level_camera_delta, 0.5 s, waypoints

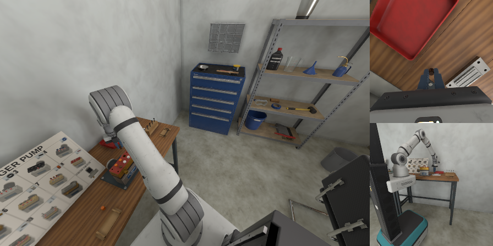R -433 650 530, 0 100 0, 88 0 47, 12. Base. Head -51 40. Camera 1496, 0 65 76, 100 0 0

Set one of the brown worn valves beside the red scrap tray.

R501517502500501500488 B500500500
